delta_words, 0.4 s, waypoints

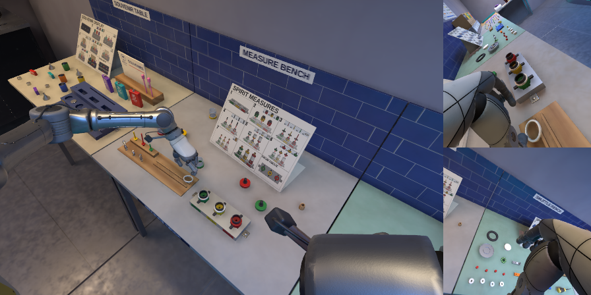R 182 391 116, 0 100 0, 86 0 50, 104, tips 9 -10 133, 25 112 135, 7 113 135, -11 113 131. L -136 813 664, 0 100 -1, -78 1 63, 33, tips 14 -17 124, 16 -85 126, 7 -47 80, -11 -43 71. Base. Camera 892, 0 72 70, 100 -1 0

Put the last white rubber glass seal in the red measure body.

R right 1 tipaway 0t500500500 L right 2 down 65 away 5 cw 1 open 1t500500500i500500500m500500500r500500500 B500500500
